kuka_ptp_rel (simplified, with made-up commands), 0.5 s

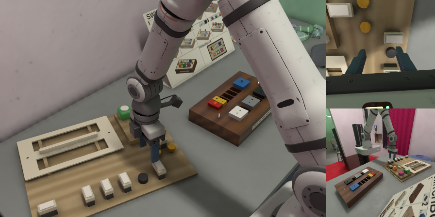R joints -5 36 119 -1 25 -73, 515 42 87, 0 0 -100, -98 19 0, 59. Torso joints 554. Base. Camera -36 465 788, 59 -51 -62, -66 -75 -1

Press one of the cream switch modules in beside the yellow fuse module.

PTP_REL {A1 -12.32, A2 3.31, A3 -5.49, A4 -0.02, A5 2.16, A6 15.98}
